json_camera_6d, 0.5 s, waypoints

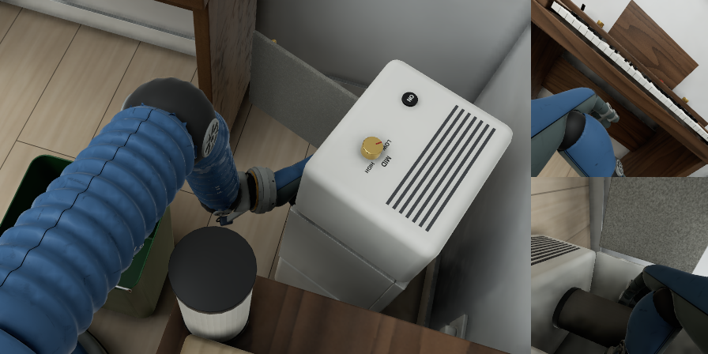R 200 71 1211, 83 54 14, 45 -80 41, 82, tips 27 22 198, 37 130 200, 7 129 199, -22 128 194. L -552 -240 995, 92 8 39, 11 88 -46, 154, tips 26 17 196, 37 -167 198, 7 -168 200, -22 -169 194. Camera 1441, 6 -43 -90
{"right": {"position": [0.200, 0.071, 1.211], "rotation": [-0.334, 0.272, 0.903, 0.447, -0.798, 0.405], "gripper": 0.082, "thumb": [0.027, 0.022, 0.198], "index": [0.037, 0.130, 0.200], "middle": [0.007, 0.129, 0.199], "ring": [-0.022, 0.128, 0.194]}, "left": {"position": [-0.552, -0.240, 0.995], "rotation": [0.378, -0.467, -0.799, 0.114, 0.880, -0.461], "gripper": 0.154, "thumb": [0.026, 0.017, 0.196], "index": [0.037, -0.167, 0.198], "middle": [0.007, -0.168, 0.200], "ring": [-0.022, -0.169, 0.194]}}

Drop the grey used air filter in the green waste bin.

{"right": {"position": [0.182, 0.053, 1.207], "rotation": [-0.329, 0.268, 0.906, 0.471, -0.785, 0.403], "gripper": 0.067, "thumb": [0.028, 0.050, 0.194], "index": [0.037, 0.109, 0.198], "middle": [0.007, 0.120, 0.198], "ring": [-0.022, 0.124, 0.193]}, "left": {"position": [-0.552, -0.240, 0.995], "rotation": [0.377, -0.468, -0.799, 0.114, 0.880, -0.461], "gripper": 0.154, "thumb": [0.026, 0.017, 0.196], "index": [0.037, -0.167, 0.199], "middle": [0.007, -0.168, 0.200], "ring": [-0.022, -0.169, 0.194]}}
